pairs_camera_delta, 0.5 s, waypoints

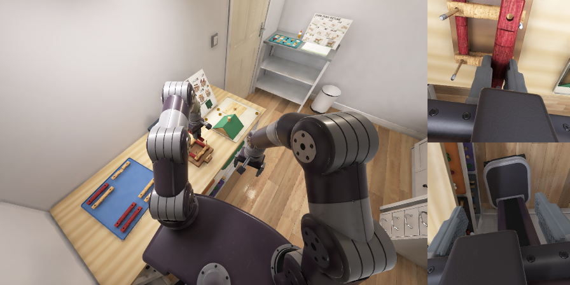R 151 119 698, 0 58 82, 90 36 -26, 94. L -101 -41 921, 0 58 81, 65 -62 45, 21. Base. Head 26 55. Camera 889, 0 -58 -82

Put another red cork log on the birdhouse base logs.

R: position x=+0 y=+0 z=+0 rotation rx=+0.1 ry=+0.0 rz=+0.0 | L: position x=+26 y=-1 z=+20 rotation rx=+0.6 ry=-2.5 rz=-3.9 grip=-4 | base forward=+0 left=+0 turn_left=+0.0
